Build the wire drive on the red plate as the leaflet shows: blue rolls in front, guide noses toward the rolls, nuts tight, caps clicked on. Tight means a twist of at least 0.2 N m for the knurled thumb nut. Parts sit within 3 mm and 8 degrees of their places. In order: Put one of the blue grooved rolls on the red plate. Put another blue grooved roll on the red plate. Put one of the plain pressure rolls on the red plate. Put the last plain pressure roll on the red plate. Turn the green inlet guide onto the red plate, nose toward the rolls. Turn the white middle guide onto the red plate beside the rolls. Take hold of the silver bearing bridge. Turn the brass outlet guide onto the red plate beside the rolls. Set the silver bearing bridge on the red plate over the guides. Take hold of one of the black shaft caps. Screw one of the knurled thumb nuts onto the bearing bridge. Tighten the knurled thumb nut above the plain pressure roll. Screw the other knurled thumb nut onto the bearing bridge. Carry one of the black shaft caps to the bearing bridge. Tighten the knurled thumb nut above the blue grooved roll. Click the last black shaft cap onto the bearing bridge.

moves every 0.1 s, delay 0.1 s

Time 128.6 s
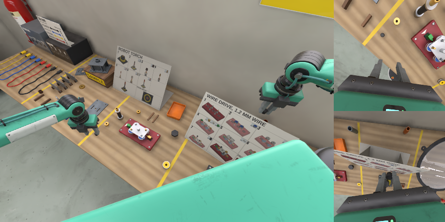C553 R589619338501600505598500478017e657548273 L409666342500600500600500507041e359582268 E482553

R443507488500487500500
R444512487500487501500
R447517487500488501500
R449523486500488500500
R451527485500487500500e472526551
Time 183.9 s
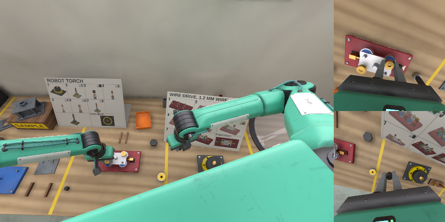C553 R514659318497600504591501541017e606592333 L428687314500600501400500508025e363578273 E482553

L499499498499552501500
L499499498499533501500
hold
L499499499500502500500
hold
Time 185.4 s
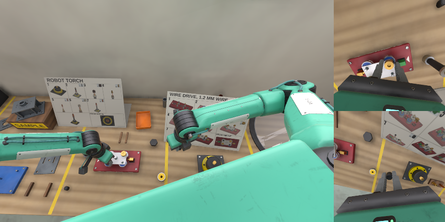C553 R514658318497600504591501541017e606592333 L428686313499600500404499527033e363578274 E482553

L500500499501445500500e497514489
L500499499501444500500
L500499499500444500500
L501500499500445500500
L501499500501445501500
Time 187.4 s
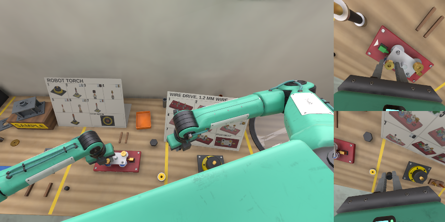C553 R514658318497600504591501541017e606592333 L428687314500600501582500558033e364610248 E482553

L500500499500444500500e508516491
L500500499501448500500
L500499499501467501500
L501499499
L501499500500498500500
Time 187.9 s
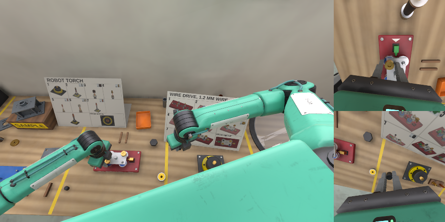C553 R514658318497600504591501541017e606592333 L428687313500600500516500599033e367616244 E482553

L500499500500500500467
hold
hold
hold
L500499499501504500500
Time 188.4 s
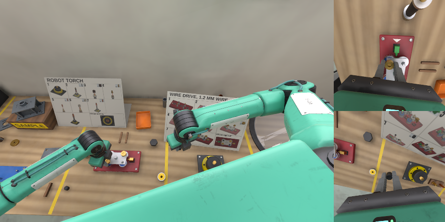C553 R514658318497600504591501541017e606592333 L428687314500600500515500599025e367616244 E482553

L500499499500523500500
L500499499500543500500e493486511
L500499499500553500500
L500499499499555500500
L500499499499555500500e494483514
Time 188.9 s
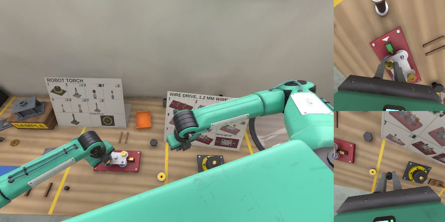C553 R514658318497600504591501541017e606592333 L428687314500600501576500565025e364610248 E482553

L500500499499556500500
L500500499499556500500
L500500499499556500500
L500500499499555500500e497484515
L500500499499555501500
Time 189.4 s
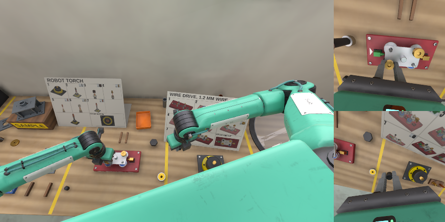C553 R514658318497600504591501541017e606592333 L428687314500600501595500470025e362602255 E482553

L500500499499556501500
L500500499499555500500
L500500499499555500500e499485513
L500500499499555500500
L500500499499556500500
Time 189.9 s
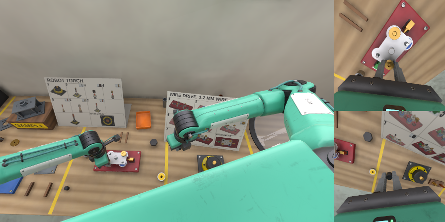C553 R514658318497600504591501541017e606592333 L428687314500600501526500403025e361594261 E482553

L500500499499556500500e501484514
L500499499499555500500
L500499499499555500500
L500499499499556500500
L500499499499556500500e503484515
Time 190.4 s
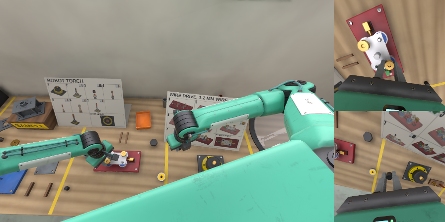C553 R514659318497600504591501541017e606592333 L428687314500600501432501426025e361586267 E482553

L499499499499556500500
L499499499500555500500
L499499499500555500500e505483515
L499499499500555501500
L499499499500555501500
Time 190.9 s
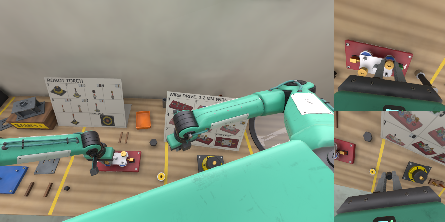C553 R514658318497600504591501541017e606592333 L428687314500600501402500518025e363577274 E482553

L499499499499552501500
L499499499499534501500
hold
L499499499500502500500
hold
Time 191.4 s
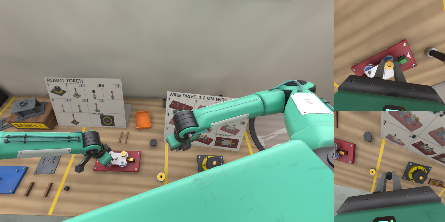C553 R514658318497600504591501541017e606592333 L428687313500600500423500563025e365573278 E482553

hold
L499499499500499500510
L499499499500499500508
hold
hold
L501499499500496500500
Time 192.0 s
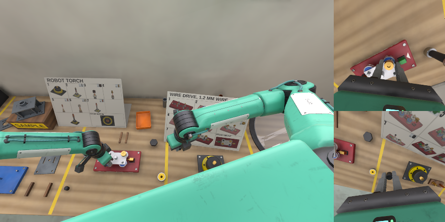C553 R514658318497600504591501541017e606592333 L428687313500600500422500563033e365573278 E482553

L501499499501478500500
L501500499501459500500
L500500498500448500500
L500499499500446500500e497514490
L500499499501446501500
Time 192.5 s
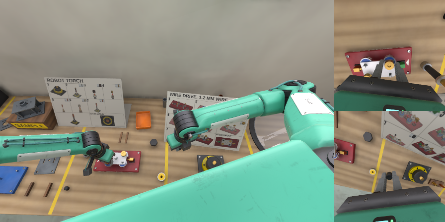C553 R514658318497600504591501541017e606592333 L428687313500600500400500508033e362579273 E482553

L500500499501446501500
L500500499501446500500
L500499499501446500500
L500499499501446500500e499513490
L501499499500446500500
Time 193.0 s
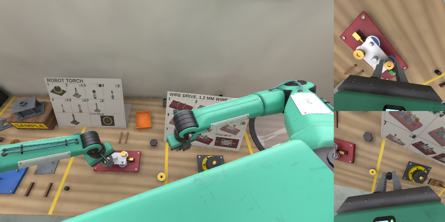C553 R514658318497600504591501541017e606592333 L428687313500600501438500422033e361587266 E482553

L501499500500446500500
L501500499501446501500
L500500499501446501500
L500499499501446500500e501513491
L500499499501446500500
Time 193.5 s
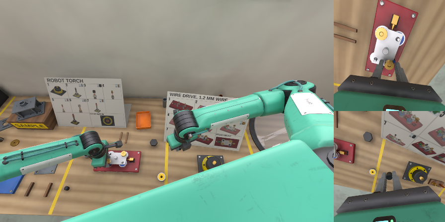C553 R514658318497600504591501541017e606592333 L428687313500600500530500405033e361595260 E482553

L501499499501446500500
L501500499500446500500
L500500499501446500500e504514491
L500500499501446500500
L500499499501446500500
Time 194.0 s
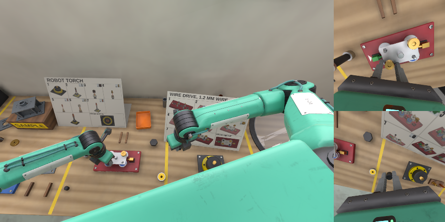C553 R514658318497600504591501541017e606592333 L428687313500600501596500472033e362602254 E482553

L501499499500446500500
L501499499501446500500e506514491
L501499500501446500500
L500499500501449500500
L500500499500468500500
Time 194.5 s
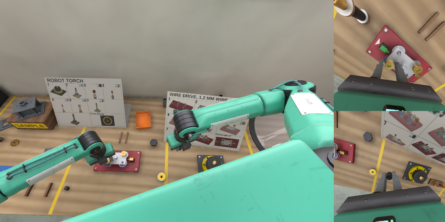C553 R514658318497600504591501541017e606592333 L428687314500600500577500564033e365611248 E482553

L500500499500488501500
hold
L500499499500500500467
hold
hold
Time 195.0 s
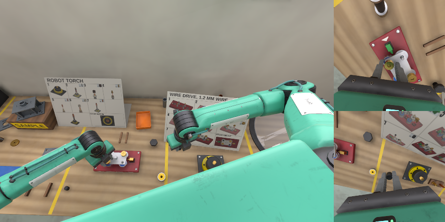C553 R514658318497600504591501541017e606592333 L428687314500600500563500578026e365612247 E482553

hold
L501499499501504500500
L501499499500523500500e496491507
L501499499500544500500
L500499499499555500500
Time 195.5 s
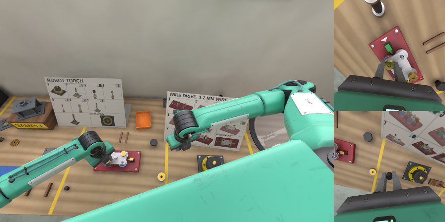C553 R514658318497600504591501541017e606592333 L428687314499600501578500563025e364609250 E482553

L500499499499557500500
L500499499499557500500e495483514
L500499499499557500500
L500499499499556500500
L500499499499557500500e498484514
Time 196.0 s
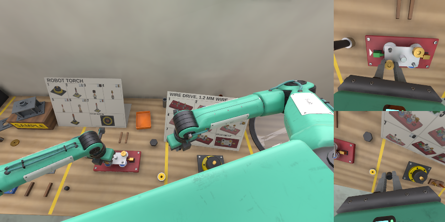C553 R514658318497600504591501541017e606592333 L428687314500600501594500465025e361601255 E482553

L500499499499557500500
L500499499499557500500
L500499499499557500500
L499499499499557500500e500483515
L499499499499557500500
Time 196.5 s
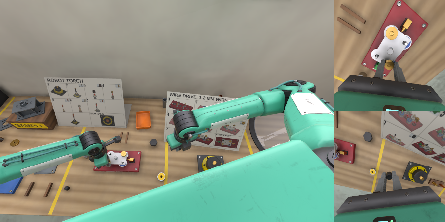C553 R514658318497600504591501541017e606592333 L428687314500600501518501402025e361593262 E482553

L499499499499556500500
L499499499499557500500
L499499499500557501500e503483516
L499499499500557501500
L499499499499553501500
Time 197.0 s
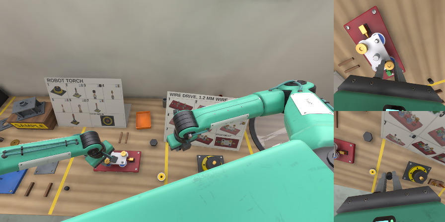C553 R514658318497600504591501541017e606592333 L428687314500600501426501433025e361584269 E482553

L499499499499535500500
hold
L500499498500503500500
hold
L500499498500500501510
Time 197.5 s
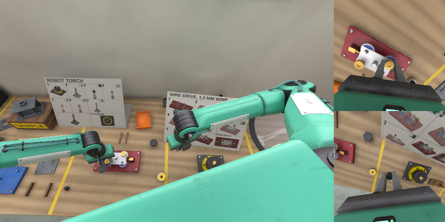C553 R514658318497600504591501541017e606592333 L428687314500600501405500468026e362582271 E482553

L500499498500500501508
hold
L500499499
hold
hold
R486499497 L499488498500499500500
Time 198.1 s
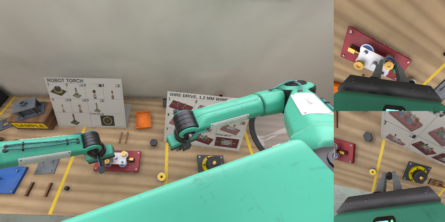C553 R514658318497600504591501541017e606592333 L428687313499600501405500469034e362582271 E482553

R470499496 L495478496500497500500
R455499494 L480479488500490499500
R446499493 L464488477500484499500
R441499492 L456495472500481500500e474489458
R440498492501499500500 L455498471500480500500e477489457
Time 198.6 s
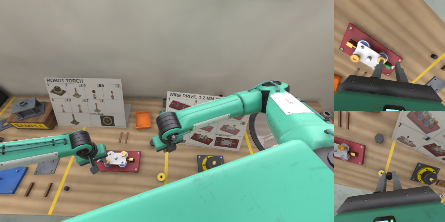C553 R494658316498600504591501541017e582599340 L418680307500600501411500454034e352576257 E482553

R442499492 L456499472500480500500
R443499493 L457499472500480500500
R443499493 L457500472500480501500
R444501493 L457503473500480501500
R447512493500499501500 L460511474500481500500
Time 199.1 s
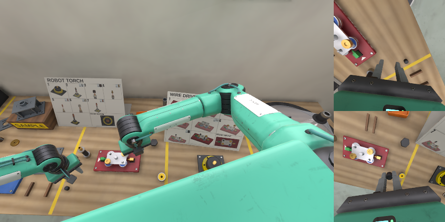C553 R464658312498600505591500542017e550603340 L394680293500600501434500425034e344571233 E482553

R454524494 L466519479500482500500
R467536496e470517483 L479524486500485500500
R481543498e483520482 L491523494500490501500e502508505
R493539499 L499514498500495501500
R499529500 L501505499
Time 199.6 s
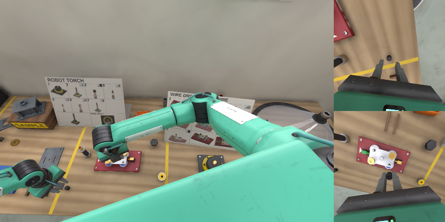C553 R445674310498600504590500543017e536610333 L382691286500600501456501410034e344574228 E482553

R502516499
R501506499
hold
hold
hold
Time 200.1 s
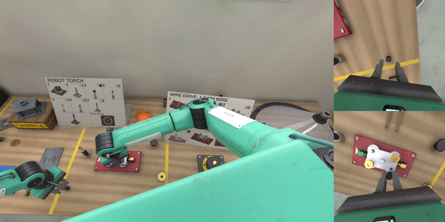C553 R445681310497600504590501543017e535612332 L382692286500600501456500410034e344574228 E482553

hold
R502499499 L502499500
R503499500 L503498500
hold
hold
hold
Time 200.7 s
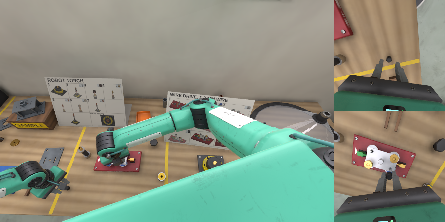C553 R445681310497600504590501543017e536612332 L382691286500600501456500410034e344574228 E482553

R503503501
R505506503
R504506503
R502504501
hold
R501501499
